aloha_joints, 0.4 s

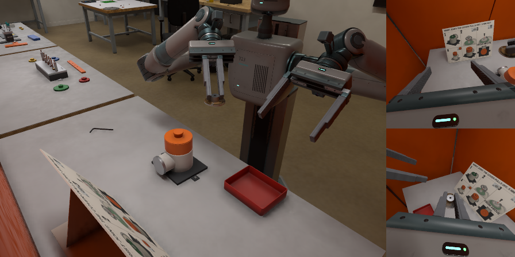R joints 91 4 -53 98 -125 87 40, 665 168 348, 62 56 -56, 67 -74 0, 22. L joints 109 69 -76 117 -106 71 42, 660 370 331, 82 -14 -55, -17 -99 1, 128. Torso joints 606. Base. Camera 1239 557 665, -66 -54 -52, -63 78 0
[1.896, 1.213, -1.327, 2.050, -1.851, 1.234, 0.734, 1.00, 1.591, 0.078, -0.919, 1.710, -2.185, 1.515, 0.706, 0.17, 0.606, 0.000, 0.000, 0.000]

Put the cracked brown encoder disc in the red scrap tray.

[1.919, 1.236, -1.322, 1.976, -1.831, 1.250, 0.666, 1.00, 1.491, -0.010, -1.015, 1.786, -2.284, 1.451, 0.769, 0.00, 0.607, 0.000, 0.000, 0.000]
